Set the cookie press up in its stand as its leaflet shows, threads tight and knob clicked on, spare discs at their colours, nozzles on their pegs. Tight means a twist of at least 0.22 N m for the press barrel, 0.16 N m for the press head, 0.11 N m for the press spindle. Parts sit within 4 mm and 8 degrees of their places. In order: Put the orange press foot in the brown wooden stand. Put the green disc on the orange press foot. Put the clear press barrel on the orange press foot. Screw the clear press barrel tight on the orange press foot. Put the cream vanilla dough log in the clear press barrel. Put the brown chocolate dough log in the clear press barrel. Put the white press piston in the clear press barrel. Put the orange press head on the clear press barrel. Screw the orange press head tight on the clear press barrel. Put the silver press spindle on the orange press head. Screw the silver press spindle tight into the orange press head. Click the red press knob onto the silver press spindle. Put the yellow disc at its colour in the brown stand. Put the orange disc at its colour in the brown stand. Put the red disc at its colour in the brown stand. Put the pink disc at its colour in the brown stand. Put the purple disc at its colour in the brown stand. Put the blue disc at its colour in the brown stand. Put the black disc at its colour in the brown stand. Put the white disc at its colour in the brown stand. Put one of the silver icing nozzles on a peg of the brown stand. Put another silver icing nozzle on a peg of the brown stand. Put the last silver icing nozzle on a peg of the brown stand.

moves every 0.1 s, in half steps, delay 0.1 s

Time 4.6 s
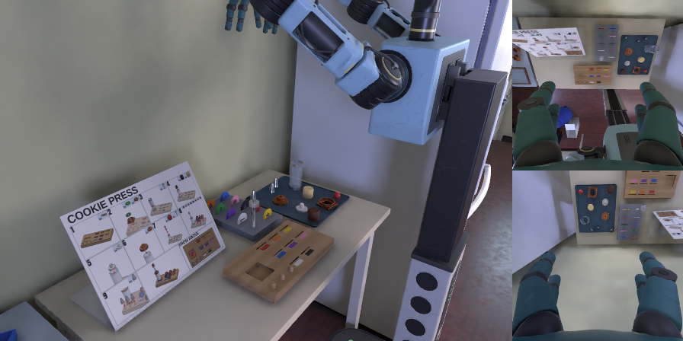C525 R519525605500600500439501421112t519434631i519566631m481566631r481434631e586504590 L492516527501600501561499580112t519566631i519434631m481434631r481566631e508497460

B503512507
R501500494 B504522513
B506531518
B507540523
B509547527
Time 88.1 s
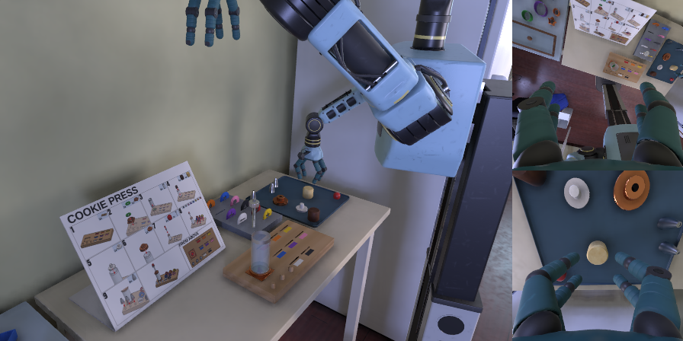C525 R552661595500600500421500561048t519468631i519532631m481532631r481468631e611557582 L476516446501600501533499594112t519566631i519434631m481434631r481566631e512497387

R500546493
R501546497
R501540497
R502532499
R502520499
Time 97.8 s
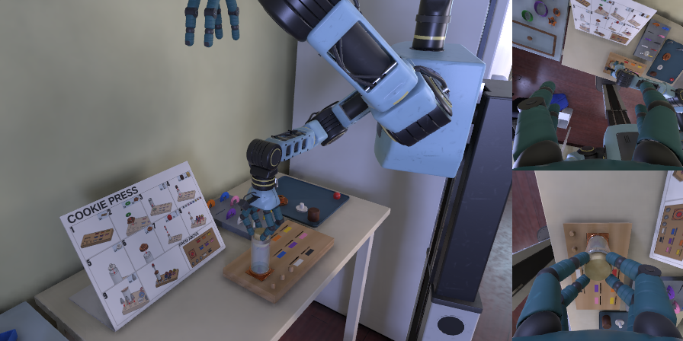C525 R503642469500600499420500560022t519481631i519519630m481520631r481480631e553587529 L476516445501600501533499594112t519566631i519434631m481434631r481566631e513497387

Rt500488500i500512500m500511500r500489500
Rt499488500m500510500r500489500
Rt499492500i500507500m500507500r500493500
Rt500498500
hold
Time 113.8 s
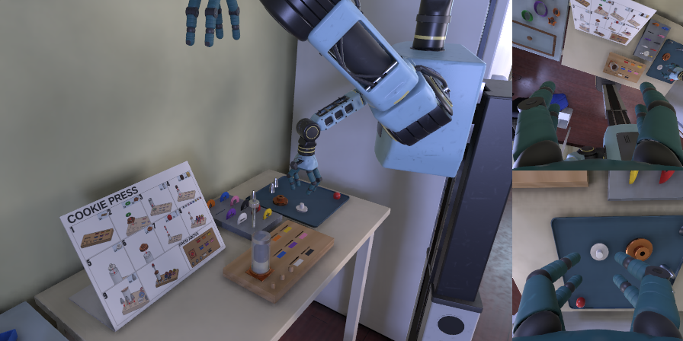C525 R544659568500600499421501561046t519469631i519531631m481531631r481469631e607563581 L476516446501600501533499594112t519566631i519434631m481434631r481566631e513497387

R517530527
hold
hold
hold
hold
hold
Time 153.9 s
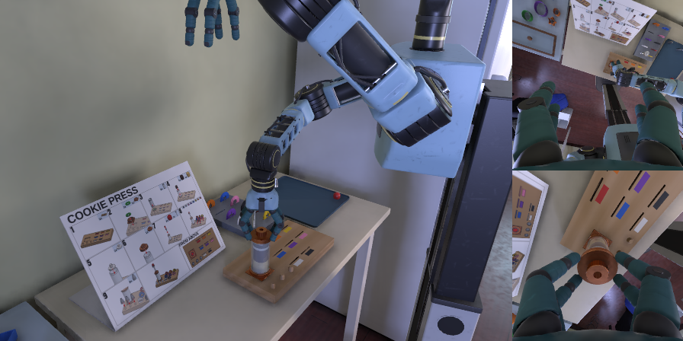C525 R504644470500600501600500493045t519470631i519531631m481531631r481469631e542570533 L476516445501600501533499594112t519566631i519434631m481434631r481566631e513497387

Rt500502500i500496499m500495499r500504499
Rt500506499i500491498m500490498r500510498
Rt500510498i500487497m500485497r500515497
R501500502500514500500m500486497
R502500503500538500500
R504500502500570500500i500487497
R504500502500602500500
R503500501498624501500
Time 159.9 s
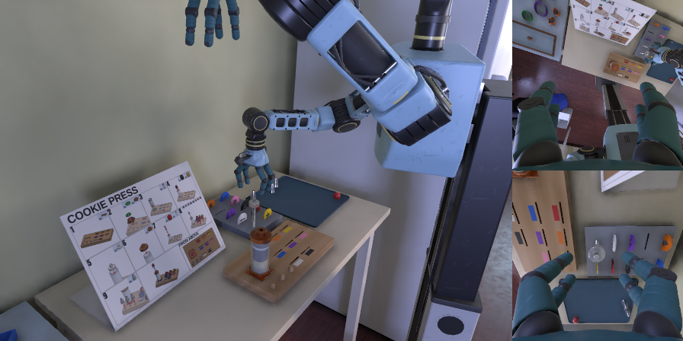C525 R498640530500600499420501561066t519459631i519541631m481541631r481458631e571586557 L476516445501600501533499594112t519566631i519434631m481434631r481566631e513497387

hold
hold
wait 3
R501498497
hold
hold
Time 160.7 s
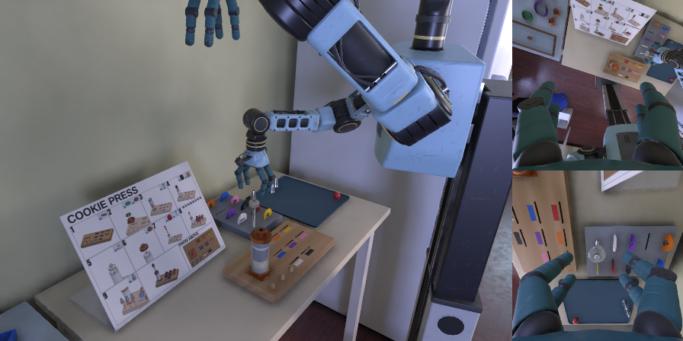C525 R498640530500600499421500561066t519459631i519541631m481541631r481458631e571587557 L476516445501600501533499594112t519566631i519434631m481434631r481566631e513497387

hold
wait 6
R503522498t500512500i500488500m500488500r500511500
R503542498
R503552498t500512500i500488500m500488500r500511500
R503546498t500505500i500495500m500495500r500505500
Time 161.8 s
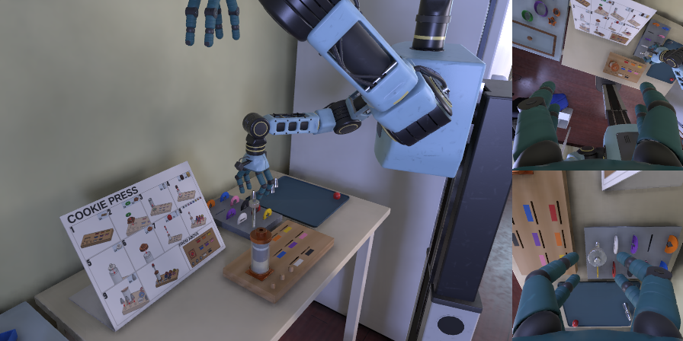C525 R498645530500600499421501561047t519469631i519532631m481532631r481466632e571587556 L476516445501600501533499594112t519566631i519434631m481434631r481566631e513497387

R503540501t500503500i500496500m500496500r500505500
R504536502t500504499i500494499m500494499r500506499
R503524501t500501500i500499500m500499500r500502500
R504512500m500499500r500501500
Ri500501500m500501500
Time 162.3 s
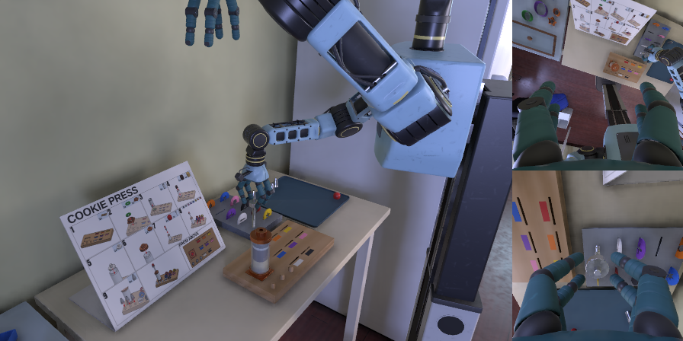C525 R498653530500600499421501561036t519474631i519526631m481526631r481473631e572589554 L476516445501600501533499594112t519566631i519434631m481434631r481566631e513497387

hold
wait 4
Rt500505500i500495500m500495500r500506500
hold
Rt500505500i500495500m500495500r500506500
Rt500505500i500495500m500495500r500506500
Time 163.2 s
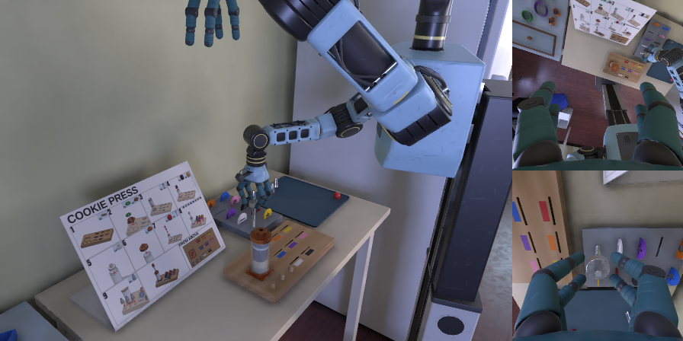C525 R498653530500600499421500561032t519476631i519524631m481524631r481476631e572589554 L476516445501600501533499594112t519566631i519434631m481434631r481566631e513497387

R502500499t500505500i500495500m500495500r500506500
Rt500505500i500495500m500495500r500506500
Rt500505500i500495500m500495500r500506500
Rt500505500i500495500m500495500r500506500
Rt500505500i500495500m500495500r500506500
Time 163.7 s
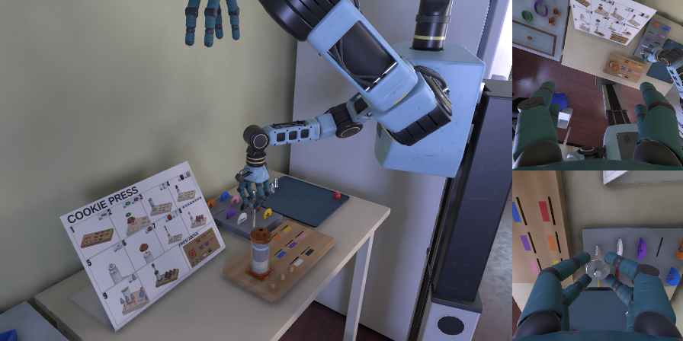C525 R498653530500600499421500561018t519483631i519517631m481518631r481484631e572589554 L476516445501600501533499594112t519566631i519434631m481434631r481566631e513497387

Rt500505500i500495500m500495500r500506500
Rt500502499i500497499m500497499r500504498
Rt500504498i500492497m500493497r500508496
Rt500507496i500487494m500488494r500512494
Rt500508496i500486494m500487494r500513494
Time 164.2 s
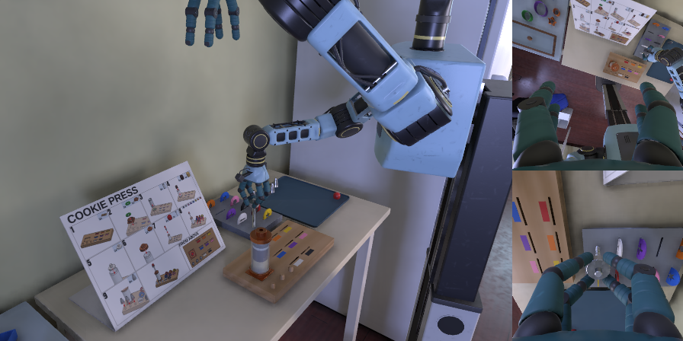C525 R498653530500600499421500561012t519487631i519515631m481514631r481488631e572589554 L476516445501600501533499594112t519566631i519434631m481434631r481566631e513497387

Rt500507497
Ri500488495m500490496
R504484500
R504460500e496488512
R503434498e493482519
R502416492
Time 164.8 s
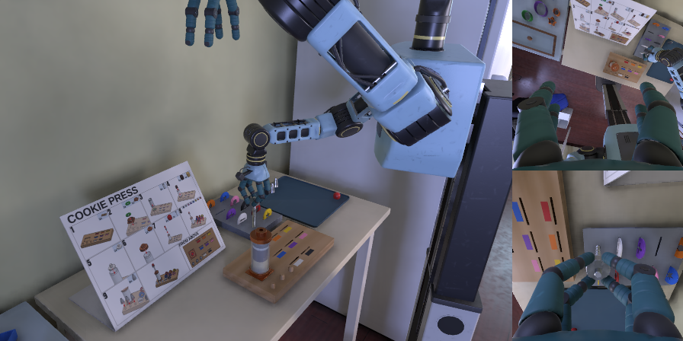C525 R499651530500600499421500561009t519489630i519513630m481513630r481489631e572589554 L476516445501600501533499594112t519566631i519434631m481434631r481566631e513497387

R502402477
R506390454
R510390430501492497500
R512402405501480497500e451478481
R509414390500460500500e437460485
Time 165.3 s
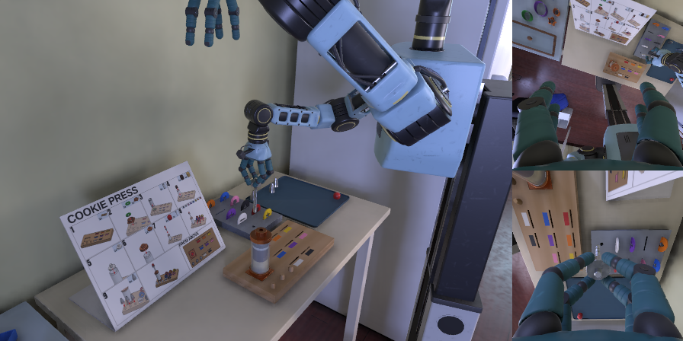C525 R499630523500600500420500560009t519489630i519513630m481512630r481489630e569585556 L476516445501600501533499594112t519566631i519434631m481434631r481566631e513497387

R509424383500440500500e428440491
R511432382499424498500e422426488
R513442381499416498500e420426474
R512448379499414498500e422428459
R512452372499414498500e427440440
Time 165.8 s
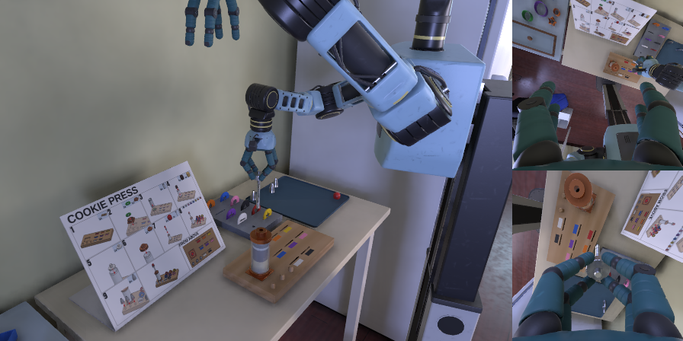C525 R502614498500600500402500519009t519489630i519513630m481512630r481489630e554573553 L476516445501600501533499594112t519566631i519434631m481434631r481566631e513497387

R511460375499422498500
R510476388499436498500
R510496414497456499500
R508512441498474501500
R508518467498488501500
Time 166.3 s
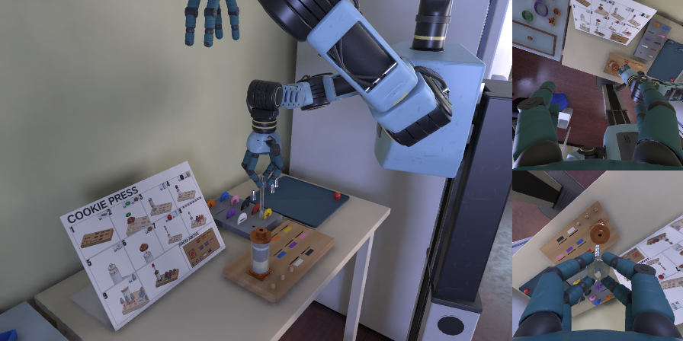C525 R504607473501600501406501466009t519489630i519513630m481512630r481489630e541565539 L476516445501600501533499594112t519566631i519434631m481434631r481566631e513497387

R507514484
hold
hold
R503500501
hold
hold
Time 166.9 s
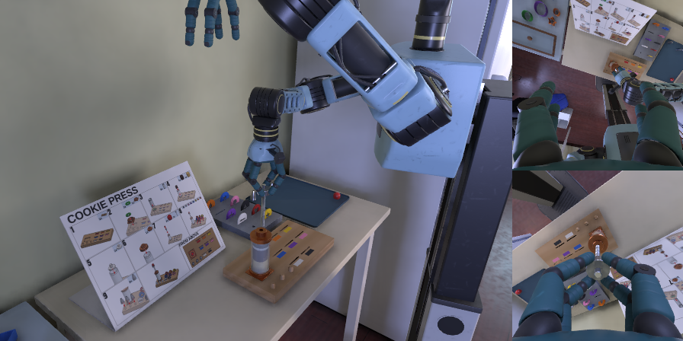C525 R504610468501600500408501461009t519489630i519513630m481512630r481489630e541566535 L476516445501600501533499594112t519566631i519434631m481434631r481566631e513497387

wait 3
R504498502
hold
hold
Ri501488495m501491497r501511496
hold
hold
Rt499505498i501487494m501491496r501511495
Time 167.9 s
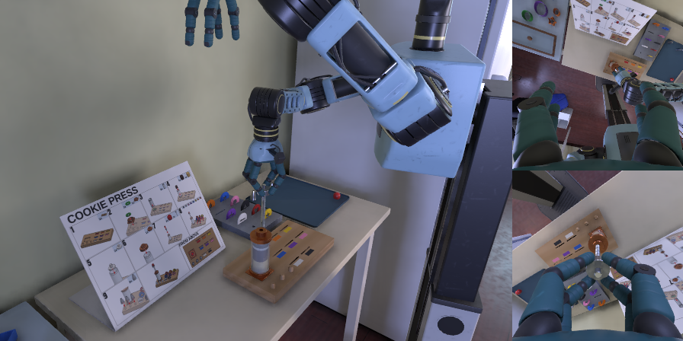C525 R505610468500600500408500462009t519489630i519513630m481512630r481489631e541566535 L476516445501600501533499594112t519566631i519434631m481434631r481566631e513497387

Ri501487494m501491496r501511495
Ri501488494m501491496r501511495
Ri501488495m501492497r501511495
Ri501488495m501492497r501511495
Ri501488495m501492497r501511495
Ri501488495m501491496r501511495
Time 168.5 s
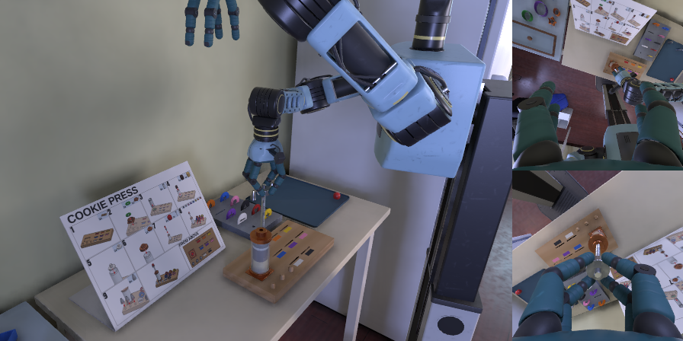C525 R505610468500600500408500462009t519488630i519513630m481512630r481489631e541566535 L476516445501600501533499594112t519566631i519434631m481434631r481566631e513497387

R502500503i501488495m501491496r501511495
R500508507i501488495m501491496r501511495
R499516510i501488495m501492497r501511495
R499514510i501488495m501492497r501511495
R501508506i501488495m501492497r501511495
R502502503i501488495m501492496r501511495
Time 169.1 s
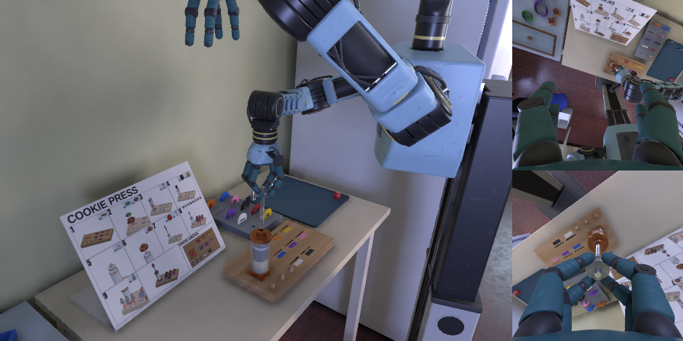C525 R504612470501600500408501461009t519488630i519513630m481512630r481489631e541567536 L476516445501600501533499594112t519566631i519434631m481434631r481566631e513497387

Ri501488495m501491496r501511495
Ri501488495m501491496r501511495
Ri501488495m501492497r501511495
Ri501488495m501492497r501511495
Ri501488495m502492497r502511495
Ri502488495m502491497r502511495
Ri502488495m502491497r502511495
Ri502488495m502491496r502511495
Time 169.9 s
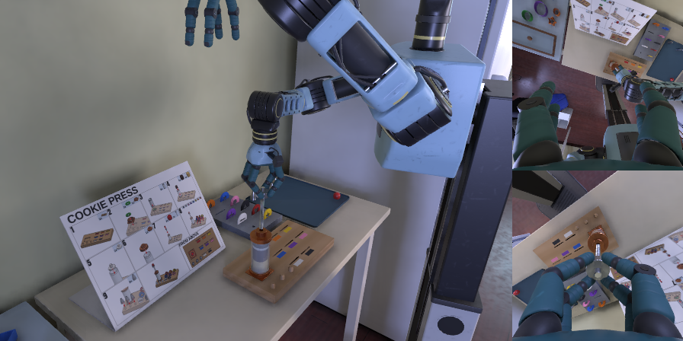C525 R504612470500600500408500462009t519488630i519513630m481512630r481489631e541567536 L476516445501600501533499594112t519566631i519434631m481434631r481566631e513497387

Ri502488495m502491496r502511495
Ri502488495m502491496r502511495
Ri502488495m502492497r502511495
Ri502488495m502492497r502512495
Ri502488495m502492497r502512495
Ri502488495m502492496r502511495
R504502502i502488495m502491496r502511495
R504508502i502488495m502491496r502511495
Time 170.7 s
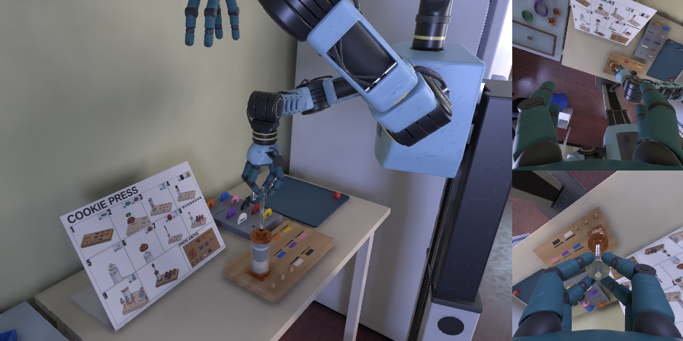C525 R504612470500600500408500462009t519488630i519513630m481512630r481489631e541567536 L476516445501600501533499594112t519566631i519434631m481434631r481566631e513497387

R506516501i502488495m502492497r502512495
R506520501i502488495m502492497r502512495
R504520502i502488495m502492497r502512495
R501514502i502488495m502491497r502512495
Ri502488495m502491497r502512495
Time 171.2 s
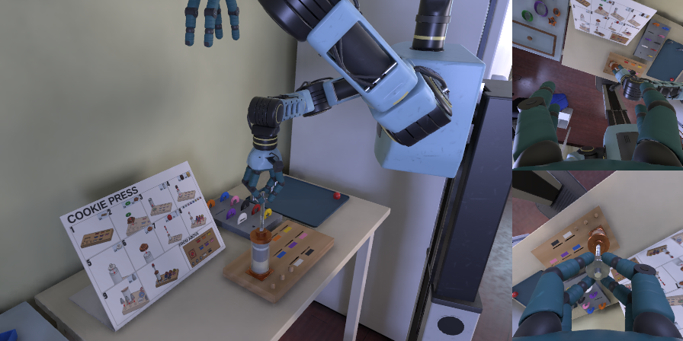C525 R504616470501600500408501462009t519488630i519513630m481512630r481489631e542568536 L476516445501600501533499594112t519566631i519434631m481434631r481566631e513497387

Ri502488495m502491497r502512495
Ri502488495m502491496r502511495
Ri502488495m502491496r502511495
Ri502488495m502491496r502512495
Ri502488495m502492497r502512495
R503500501500504500500i502488495m502492497r502512495
R503500501500524500500i502488495m502492496r502512494
R504500502500552500500i502488495m502492496r502511495
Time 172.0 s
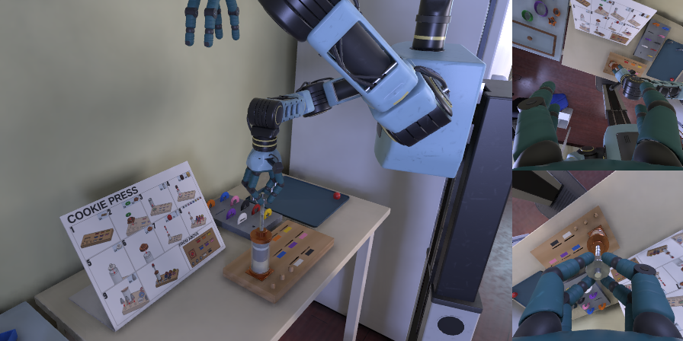C525 R504617470501600500408501462009t519488630i519513630m481512630r481489631e542569536 L476516445501600501533499594112t519566631i519434631m481434631r481566631e513497387

R504502502500588500500i502488495m502491496r502511495
R504502502500614500500i502488495m502491496r502511495
R503502501500630500500i502488495m502491497r502511495e510524489
R501502502501634502500i502488495m502491497r502511495
R501502502501636502500i502488495m502491497r502511495e507516493
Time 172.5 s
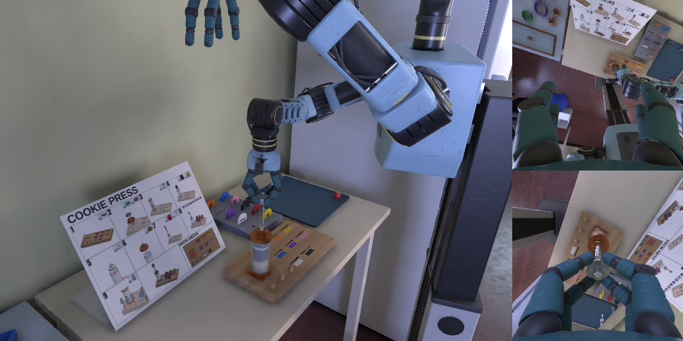C525 R504617470501600500403501526009t519488630i519513630m481512630r481490630e544573535 L476516445501600501533499594112t519566631i519434631m481434631r481566631e513497387

R502500503501636502500i502488495m502491497r502511495e504510495
R504500502500636500500i502488495m502491496r502511495e501498502
R504500502500634500500i502488495m502491496r502511495
R504498502500616500500i502488495m502491496r502511495e504508495
R504498502500592500500i502488495m502492497r502511495
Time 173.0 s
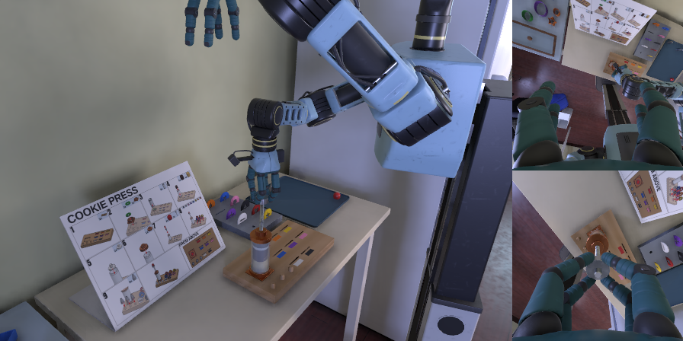C525 R503617470500600499473501596009t519488630i519513630m481512630r481490630e545575533 L476516445501600501533499594112t519566631i519434631m481434631r481566631e513497387

R503498501501556502500i502488495m502492497r502511495
R503498501i502488495m502492496r502511495
Ri502488495m502491496r502511495
Ri502488495m502491496r502511495
Ri502488495m502491497r502511495
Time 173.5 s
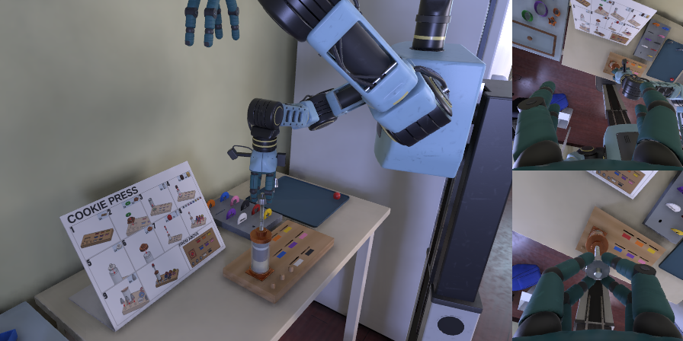C525 R503617471500600500515500599009t519488630i519513630m481512630r481490630e546577532 L476516445501600501533499594112t519566631i519434631m481434631r481566631e513497387

R504498502500500500500t499504499i502491497m502494498r502509497
R503498501t500501500i501497499m501498499r501503499
R503498501500496500500t500499500i500501500m500501500r500499500
R503498501500476500500t500497500i500503500m500503500r500497500
R503500501500448500500t500495500i500505500m500505500r500495500
R503500501500414500500t499492500i500507500m500508500r500491500
R504500502500388500500t499492501m500508501r500491500e486470516
R502498503500372500500i500503501m500505501
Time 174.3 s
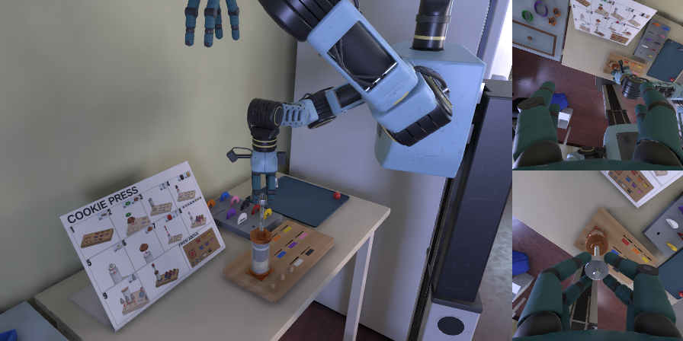C525 R503617470500600500488500599019t519483630i519518630m481516630r481484631e545575533 L476516445501600501533499594112t519566631i519434631m481434631r481566631e513497387

R502498503500368500500t500498501m500502501r500498500
R504500502499366498500
R504500502499366498500t500501500
R503500501499366498500
R503500501500366500500e489470509
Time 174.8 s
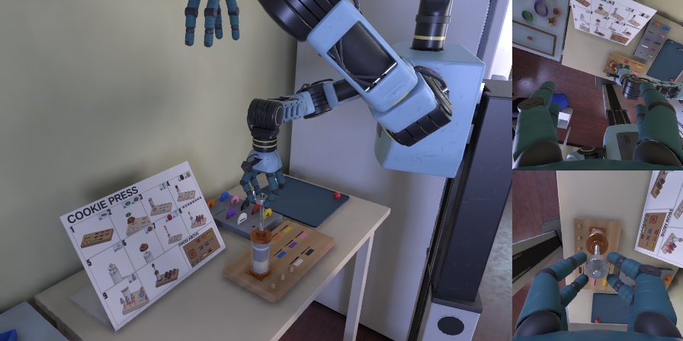C525 R503617470500600500410500544027t519478631i519521631m481521631r481478631e542569536 L476516445501600501533499594112t519566631i519434631m481434631r481566631e513497387

R501500502498366501500
R501500502500366500500
R501498502499366498500
R501498502499366498500
R501498502500366500500
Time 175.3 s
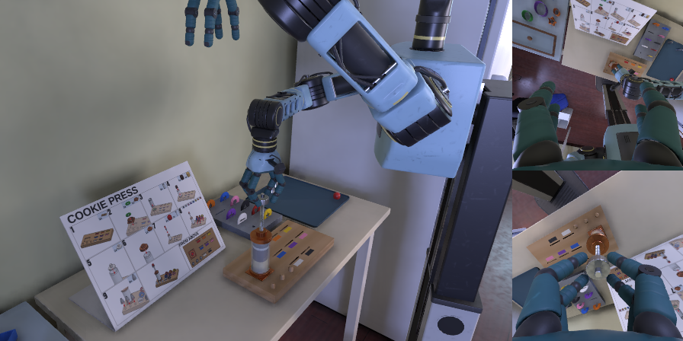C525 R504617470500600500416500446026t519479631i519521631m481521631r481479631e540563538 L476516445501600501533499594112t519566631i519434631m481434631r481566631e513497387

R503498501500366500500e492474503
R503498501500366500500
R503498501500366500500
R503498501500368500500
R503498501500366500500
